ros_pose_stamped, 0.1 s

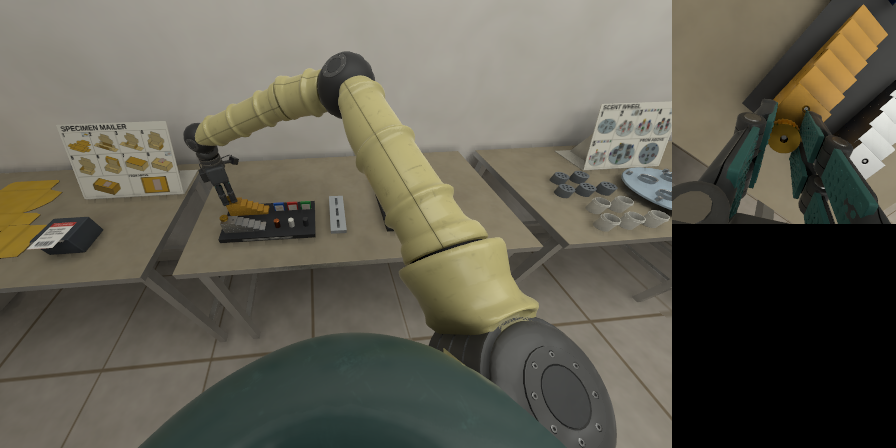R 883 18 102, 0 0 -100, -100 -4 0, 24. Base. Head -28 47. Camera 121 -38 653, 60 -32 -73, -47 -88 0
pose: {position: {x: 0.8833, y: 0.0180, z: 0.1022}, orientation: {x: -0.723, y: 0.691, z: -0.002, w: 0.001}}
gripper: {position: 0.0241}
base: {forward: 0.0000, left: 0.0000, turn_left: 0.000}
head: {pan: -0.488, tilt: 0.824}

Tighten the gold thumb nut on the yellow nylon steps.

pose: {position: {x: 0.8826, y: 0.0182, z: 0.1020}, orientation: {x: -0.538, y: 0.843, z: -0.002, w: 0.001}}
gripper: {position: 0.0000}
head: {pan: -0.487, tilt: 0.824}
